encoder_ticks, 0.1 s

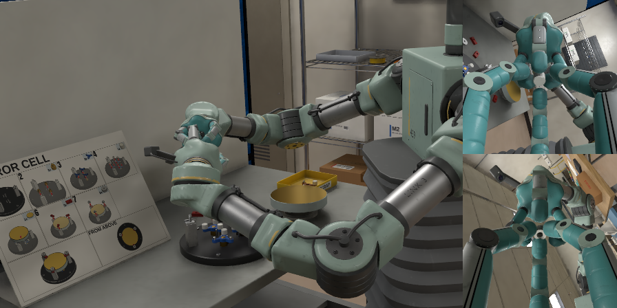R joints 58 34 -49 87 -59 62 -17, 551 -20 295, 0 100 0, -92 0 -38, 10, tips 0 -13 146, 11 7 147, -11 6 146. L joints 58 32 -49 87 -62 61 -74, 550 -1 296, 0 -100 0, 13 0 99, 27, tips 0 21 147, 19 -11 147, -19 -11 147. Torso joints 430. Base. Camera 491 1294 647, 0 -96 -27, -100 2 -6
2713,2438,1486,3039,1375,2756,1858,10,0,-13,146,11,7,147,-11,6,146,2708,2407,1495,3040,1345,2744,1201,27,0,21,147,19,-11,147,-19,-11,147,430,0,0,2048

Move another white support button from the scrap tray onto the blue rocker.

2713,2438,1486,3039,1375,2756,1858,0,0,-10,145,7,5,145,-6,2,143,2708,2407,1495,3040,1345,2744,1201,25,0,19,147,16,-9,147,-16,-9,147,430,0,0,2048
